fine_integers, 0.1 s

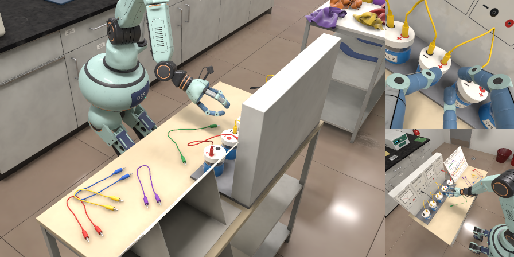R 541 -182 155, 91 12 -39, 10 -99 -6, 26, tips 0 -21 147, 18 11 147, -18 10 147. Base. Camera 1004 -1303 984, -37 70 -61, 88 48 2
54129,-18211,15530,-25330,-795,-16687,2587,0,-2116,14685,1832,1055,14689,-1771,1033,14678,0,0,0

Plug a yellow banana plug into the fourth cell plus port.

52208,-19400,15807,-24900,799,-15884,2548,0,-2105,14684,1795,1047,14676,-1787,1015,14595,-12,2,0
